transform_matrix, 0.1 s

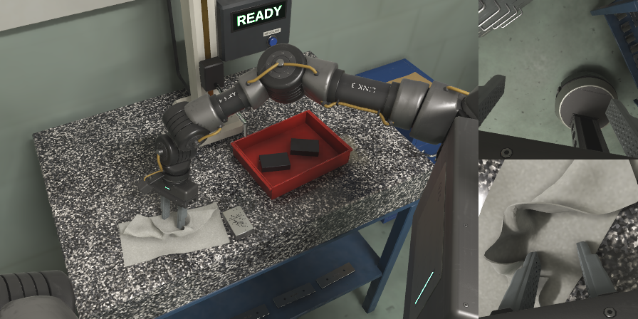R 663 -129 17, 4 26 -97, 96 -29 -4, 40. L 564 387 267, 0 0 -100, 0 -100 0, 110. Camera 274 468 940, 23 -65 -72, -95 -32 -1
right matrix: 0.288 0.957 0.036 0.663 0.922 -0.287 0.260 -0.129 0.259 -0.042 -0.965 0.017; gripper: 0.040
left matrix: 1.000 0.000 0.001 0.564 0.000 -1.000 -0.001 0.387 0.001 0.001 -1.000 0.267; gripper: 0.110

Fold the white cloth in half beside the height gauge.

right matrix: 0.286 0.958 0.034 0.654 0.923 -0.285 0.261 -0.127 0.259 -0.043 -0.965 0.016; gripper: 0.057
left matrix: 1.000 0.000 0.001 0.565 0.000 -1.000 -0.001 0.386 0.001 0.001 -1.000 0.267
